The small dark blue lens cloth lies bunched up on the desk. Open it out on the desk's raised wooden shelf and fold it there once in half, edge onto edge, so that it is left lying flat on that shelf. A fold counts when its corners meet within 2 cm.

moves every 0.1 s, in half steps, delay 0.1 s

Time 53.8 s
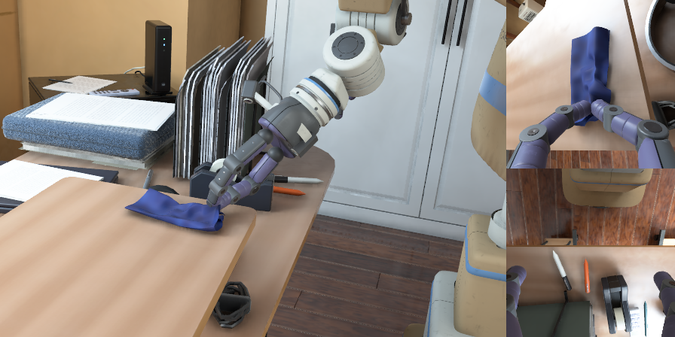C520 R547565528500600500470500404126t500426646i500574647e575478571 L497573428436570470529559576000t500509645i500494645e531478423

L505496505527500491500i500491501
L504496503525500491500
L502496504515500494500
hold
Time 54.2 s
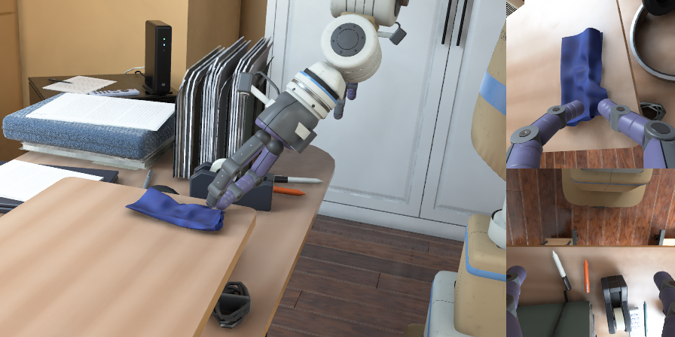C520 R547565528500600500470500404126t500426646i500574647e575478571 L497573429440578483532542585015t500516646i500485646e533477406

hold
L504496502
hold
L504496500504500498500
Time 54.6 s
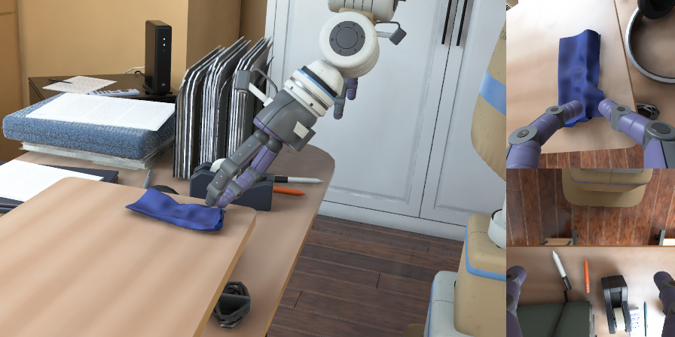C520 R547565528500600500470500404126t500426646i500574647e575478571 L497573429441579484532541585016t500516646i500484646e533477406

L503496496515500494500
L501496494527500491500e524536384
L501498490535500488500e537560359
L501502488537500486500e549572367
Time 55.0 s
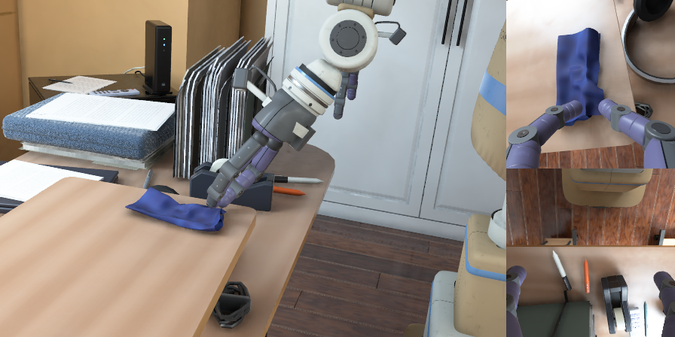C520 R547565528500600500470500404126t500426646i500574647e575478571 L497573428445583495534527590016t500516646i500484646e538484386

L501502490535500486500e553574387
L501502492533500488500e552572411
L502498496521500493500
hold
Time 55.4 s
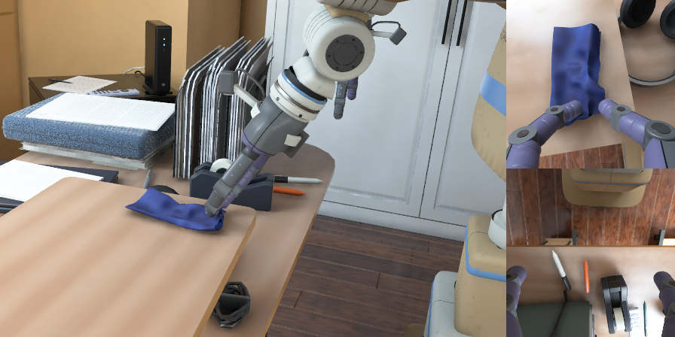C520 R547565528500600500470500404126t500426646i500574647e575478572 L497574426453587516535502594016t500516646i500484646e548496367

hold
hold
L504498500t500494500i500505500
L504498498
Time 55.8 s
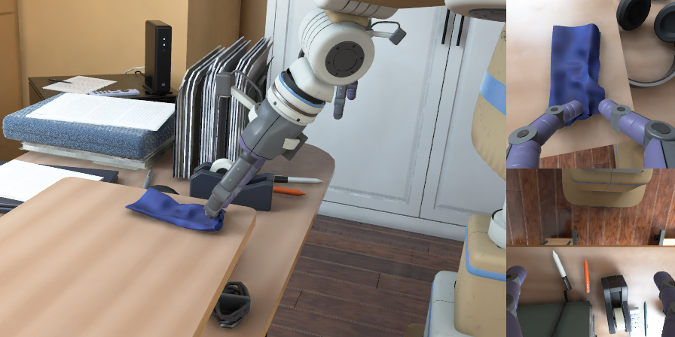C520 R547565528500600500470500404126t500426646i500574647e575478572 L497574427453587517535501594015t500516646i500484646e548497367

L502498498t500494500e501514494
Lt500494500i500505500
L502498500t500494500i500505500
L502496500t500494500i500505500
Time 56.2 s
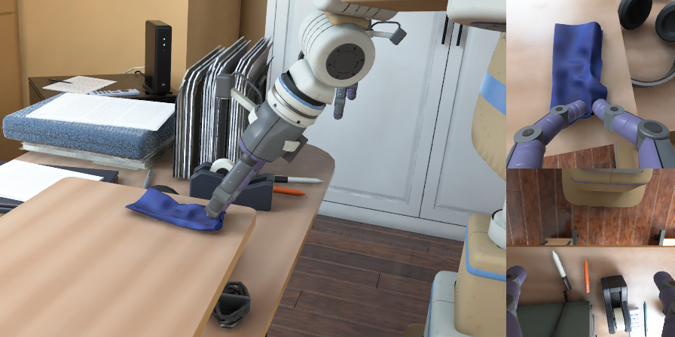C520 R547565528500600500470500404126t500426646i500574647e575478572 L497574426453587517535500594002t500508646i500490647e549498366

L502496498t500494500i500505500
Lt500494499i500506499
Lt500496499i500505499
Lt500493496i500509496
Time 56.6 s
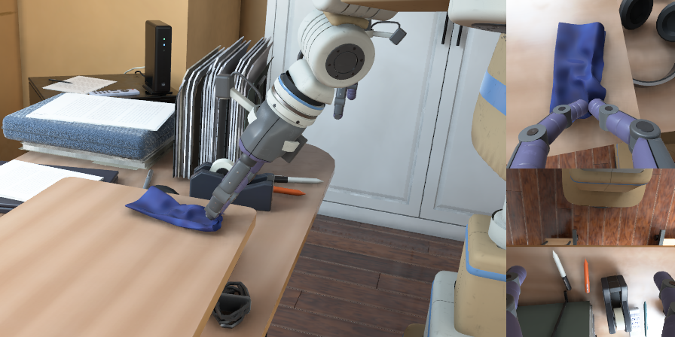C520 R547565528500600500470500404126t500426646i500574647e575478572 L497574425453587517535501594000t500506648i500490648e549499366

Lt500491496i500511495
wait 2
L502490500
L502482498
L501476494
L501476490
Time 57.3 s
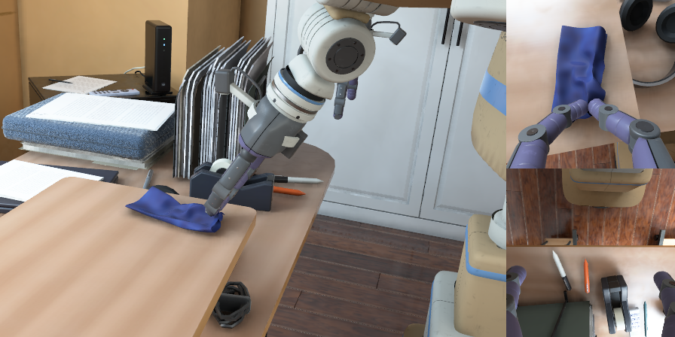C520 R547565528500600500470500404126t500426646i500574647e575478572 L496571425453587517535500594000t500506648i500490648e550498365

L501478488
L498482486
L498490484
L498496486
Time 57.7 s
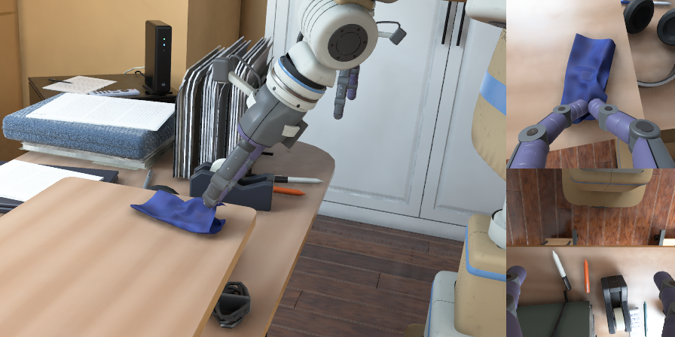C520 R547565528500600500470500404126t500426646i500574647e575478572 L496568421453587517535500594000t500506648i500490648e553499363

hold
L504496498
hold
hold
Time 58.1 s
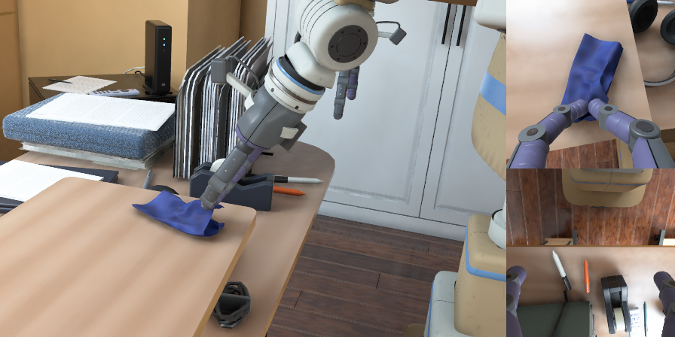C520 R547565528500600500470500404126t500426646i500574647e575478572 L496568420453587517535500594000t500506648i500490648e553499362

hold
L503500506487500506500
L503502510471500512500
L503502512463500514500
L503502512463500514500
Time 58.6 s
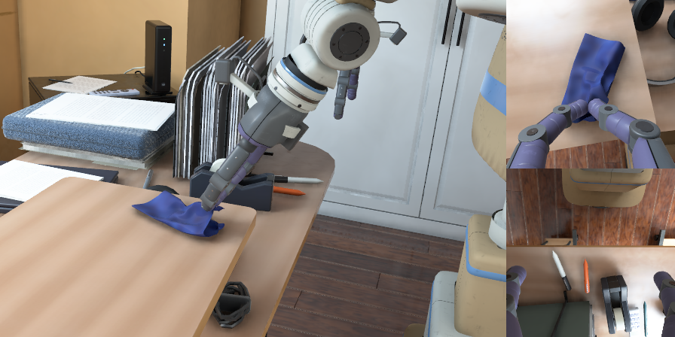C520 R547565528500600500470500404126t500426646i500574647e575478572 L496569421449586506535514593000t500506648i500490648e545494371

L503502512463500512500e438448604
L505502509463500512500e442446626
L505502509463500514500e450452639
L505502511465500514500e461468648
